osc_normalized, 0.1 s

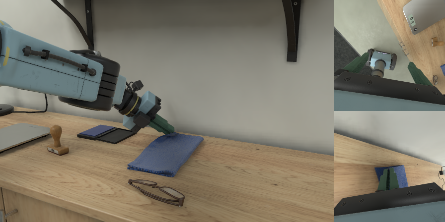R 546 -652 834, 2 -78 -62, -41 -57 71, 4. L 484 -47 1072, 0 0 -100, 0 -100 0, 110. Camera -372 -402 1142, 93 -25 -26, -26 -96 -2

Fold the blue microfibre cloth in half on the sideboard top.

[0.010, 0.006, 0.012, 0.000, 0.000, 0.000, 0.68, 0.000, 0.000, 0.000, 0.000, 0.000, 0.000, -1.00]
